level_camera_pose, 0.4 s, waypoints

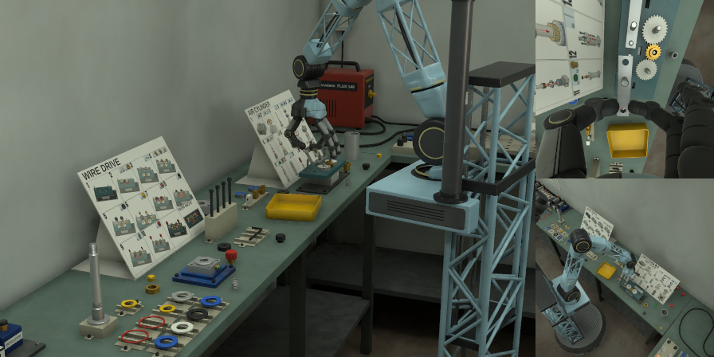R 132 668 2605, 0 100 0, 95 0 -32, 12, tips 0 -21 158, 30 95 176, 0 15 160, -30 95 176. Base. Camera 809, 0 28 96, 100 1 0
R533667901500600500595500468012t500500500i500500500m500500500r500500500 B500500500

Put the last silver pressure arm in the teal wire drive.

R535672903500600500593500463000t500514492m500479488
